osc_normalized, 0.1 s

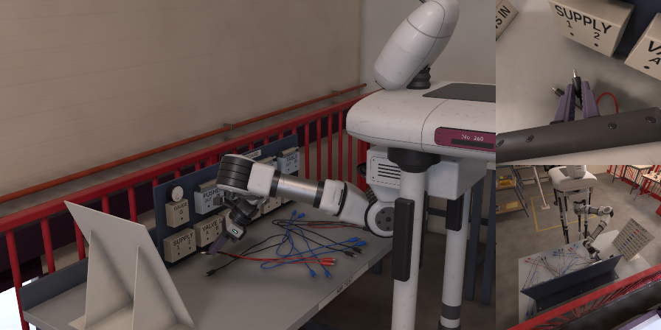R 804 1 64, 47 43 -77, 68 -74 0, 12. Base. Camera -312 1185 824, 60 -74 -29, -78 -62 -4

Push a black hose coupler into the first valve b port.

[-0.029, -0.092, 0.040, -0.001, -0.001, -0.177, 1.00, 0.000, 0.000, 0.000]
